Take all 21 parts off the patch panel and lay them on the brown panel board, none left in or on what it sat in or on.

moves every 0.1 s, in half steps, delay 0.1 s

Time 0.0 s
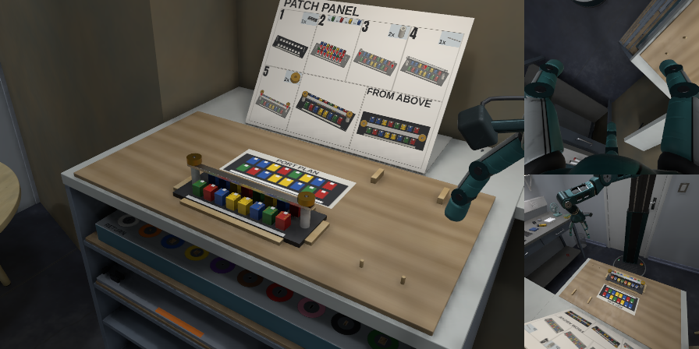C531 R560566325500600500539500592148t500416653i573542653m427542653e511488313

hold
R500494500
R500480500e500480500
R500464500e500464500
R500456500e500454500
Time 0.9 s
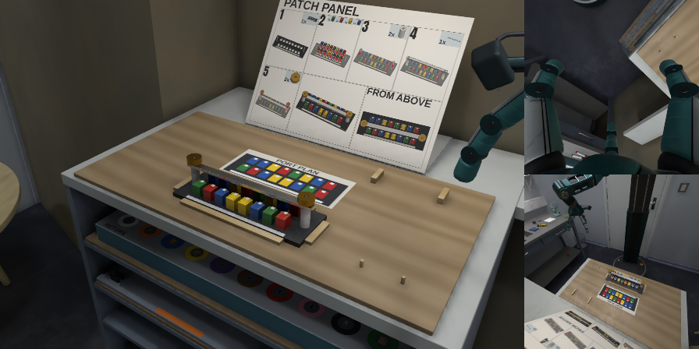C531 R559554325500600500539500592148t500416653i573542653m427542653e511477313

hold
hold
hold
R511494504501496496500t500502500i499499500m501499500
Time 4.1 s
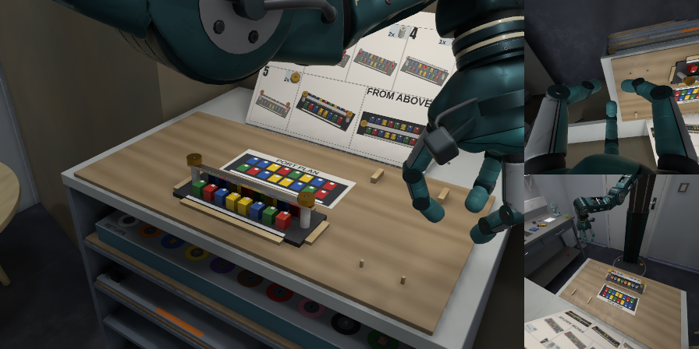C531 R549571347504600507470494595036t500473652i522513652m477513652e492513319

R436522499494470501500
R440518494494472501500
R445514491495476503500
R450512488496480503500
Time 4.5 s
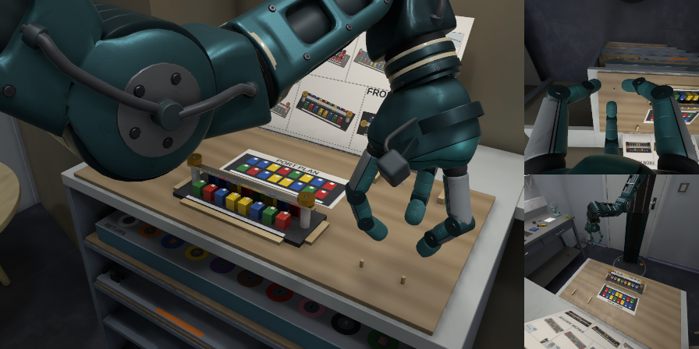C531 R536575346502600503450498586037t500473652i523513652m477513652e480526316

R457510491496482501500
R465506491496486501500
R476504491496490501500
R484502493498494500500
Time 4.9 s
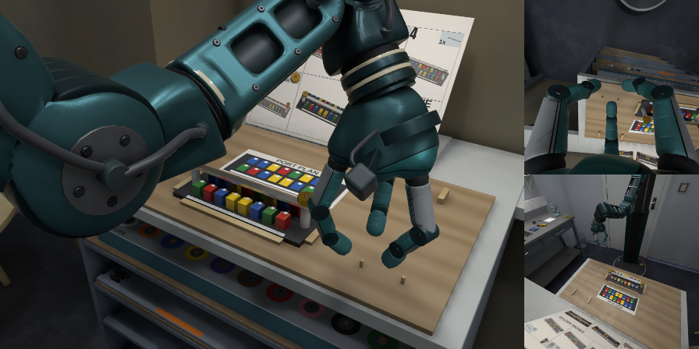C531 R527577344501600501440500580037t500473652i523513652m477513652e472534312

hold
hold
hold
B500500507
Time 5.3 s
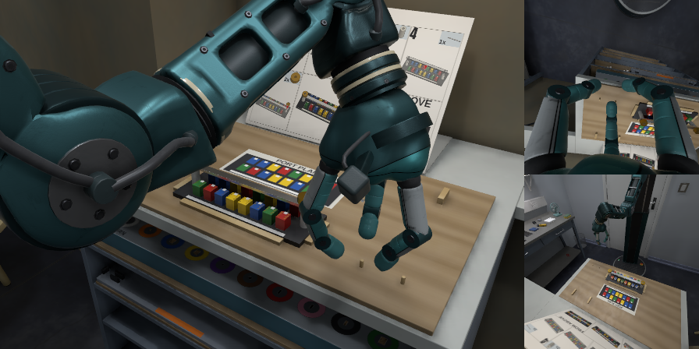C531 R526577344500600500438500578037t500473652i523513652m477513652e471535311

B500500523
R498500502 B500500541
B500500553
R496500503500498500500 B500500555
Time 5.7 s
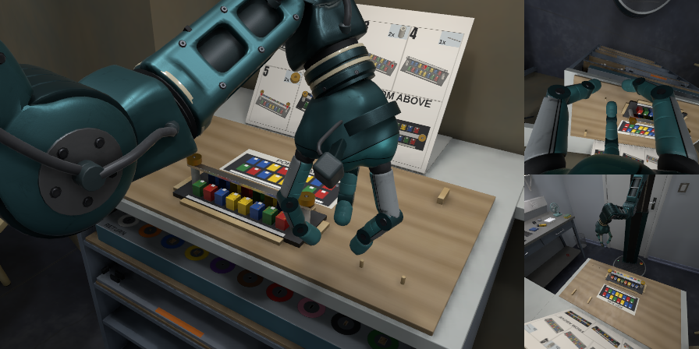C531 R519577351500600500432500573037t500473652i523513652m477513652e467535314

B500500548
B500500531
B502500512
R505500497 B510500504
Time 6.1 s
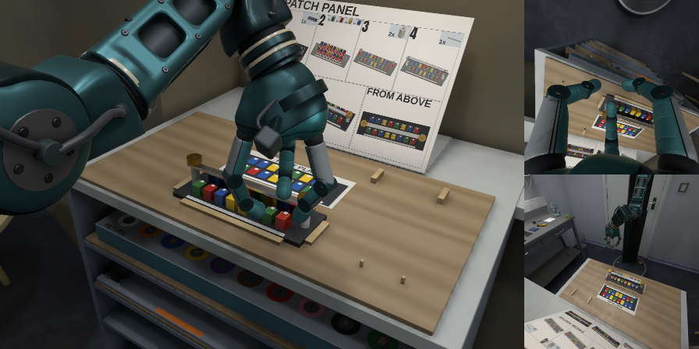C531 R505577362500600500423500564037t500473652i523513652m477513652e459535319

B524500506
R501502506 B539500512
R499506513498502500500 B550501516
B557501519
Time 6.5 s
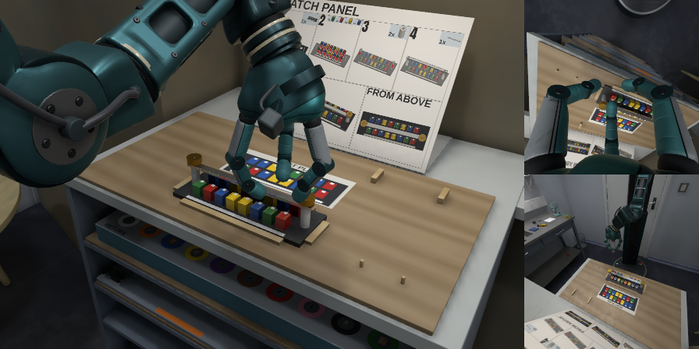C531 R506577374500600501422500562037t500473652i523513652m477513652e459535329

B559501519
B556501518
R501496494 B549501516
B538500512
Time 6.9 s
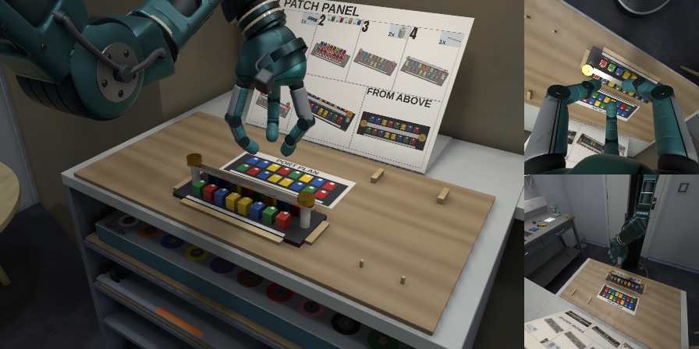C531 R503578405500600500418500558037t500473652i523513652m477513652e459535355

B524500507
hold
hold
hold
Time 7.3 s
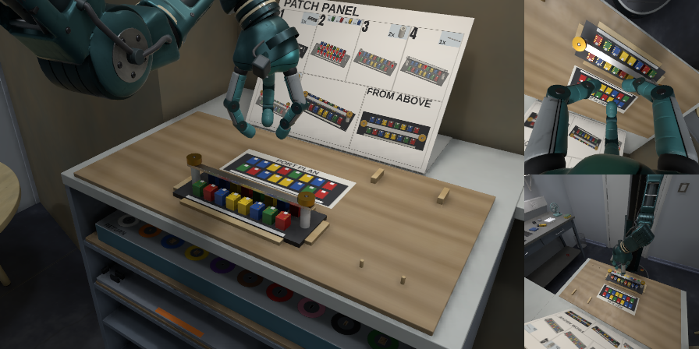C531 R502578415500600499417500556037t500473652i523513652m477513652e459535367

hold
hold
hold
R511502494500508500500
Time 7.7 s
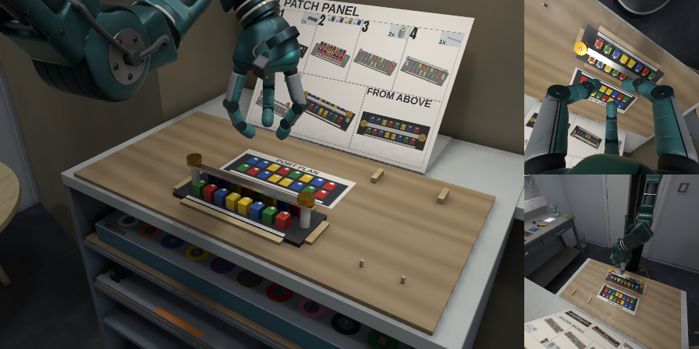C531 R502577413500600500417500556037t500473652i523513652m477513652e459535366

R524500477500516500500
R539502459500524500500
R547506451500532500500
R549522453500536500500
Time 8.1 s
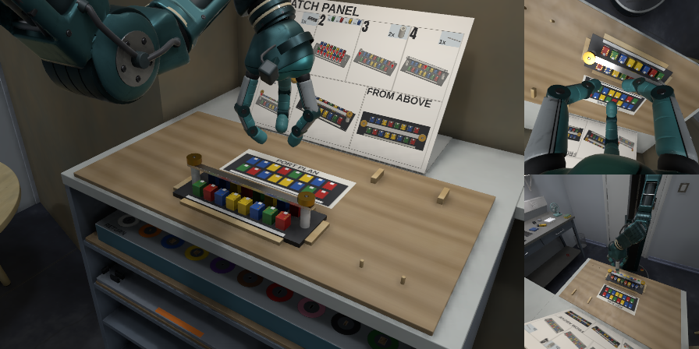C531 R508578408500600500426500567037t500473652i523513652m477513652e462535365

R545540462500536500500
R533558471498536500500
R521564481498534498500
R510564490500530498500
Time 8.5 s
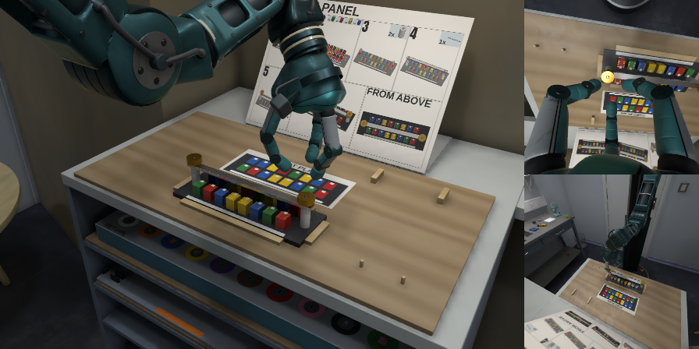C531 R516588400499600499447500585037t500473652i523513652m477513652e467534362

R503556495502522500500
R500540498500512500500
R500526500
R500514500
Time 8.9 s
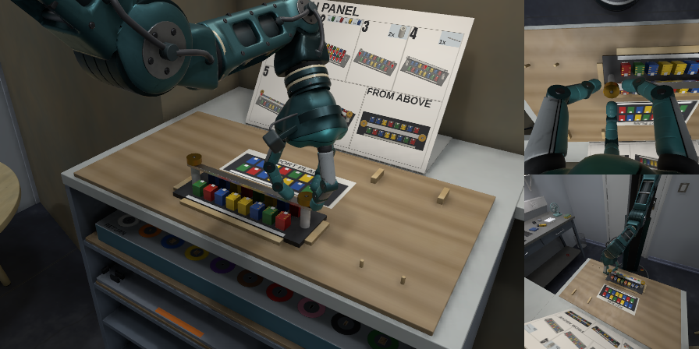C531 R517598399500600499459501591037t500473652i523513652m477513652e470532364

hold
Ri501500501
hold
Rt500503500i499500501m501499501
R498500498t500505500i497498501m503498501
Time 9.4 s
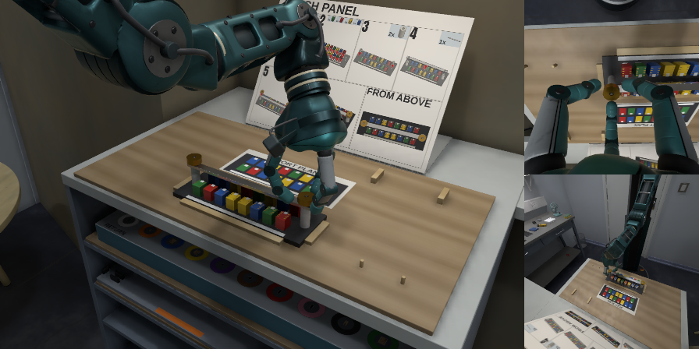C531 R517599399500600499459500591037t500473653i523513652m477513652e470532364

R497498496t500505500i496498500m504498500
Rt500505500i496497500m505497500
Rt500501500i499499500m501499500
Rt500509497i489494495m511493495
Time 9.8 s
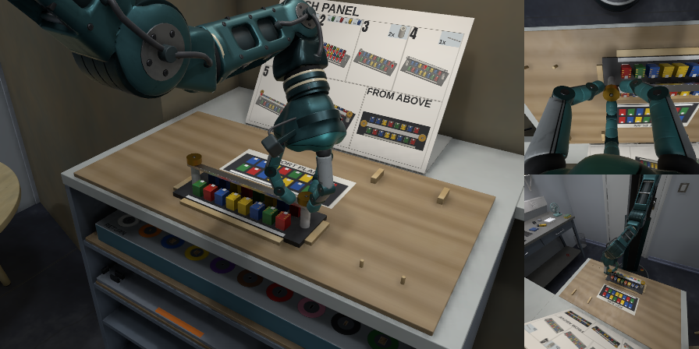C531 R517599398500600499459501591027t500479653i519511653m481511653e470533363

R500500500500494500500t500516492i479488488m521488488
R500500500500460500500
R500498500500426500500t500511494i486492492m516491491
R498498498502408500500t500511495i486492493
